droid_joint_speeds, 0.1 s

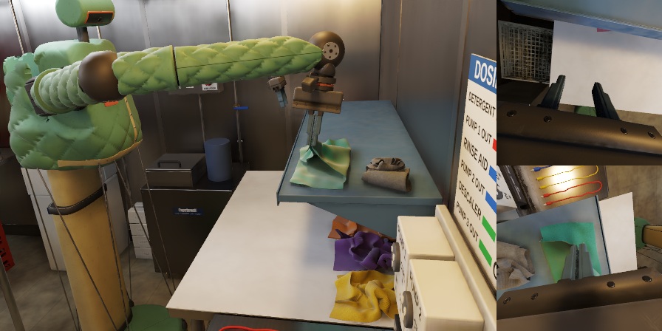R joints 103 38 -101 63 -84 102 -69, 966 -400 1357, -15 -15 -98, -99 -3 15, 2. L joints 81 71 -76 116 79 -86 45, 725 418 1274, 24 0 -97, 0 -100 0, 46. Torso joints 908. Base. Camera 1104 -1336 1646, -29 89 -34, 96 28 -8

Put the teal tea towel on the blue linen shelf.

[-0.07, 0.00, -0.01, -0.02, 0.15, 0.22, 0.06, 1.00, 0.00, 0.00, 0.00, 0.00, 0.00, 0.00, 0.00, 0.49, 0.000, 0.000, 0.000, 0.00]
